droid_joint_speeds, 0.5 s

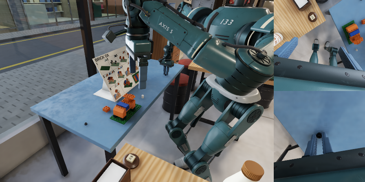R joints 44 111 -119 110 -102 17 -33, 62 -540 18, 0 0 -100, 57 -82 0, 15. L joints 85 30 -61 84 83 -116 51, 512 169 359, 0 0 -100, 0 -100 0, 110. Torso joints 377. Base. Camera 634 619 575, -23 -84 -50, -97 26 0

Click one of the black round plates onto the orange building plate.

[-0.01, -0.01, -0.01, -0.01, 0.01, -0.02, -0.02, 1.00, 0.00, 0.00, 0.00, 0.00, 0.00, 0.00, 0.00, 0.00, 0.000, 0.000, 0.000, 0.000]
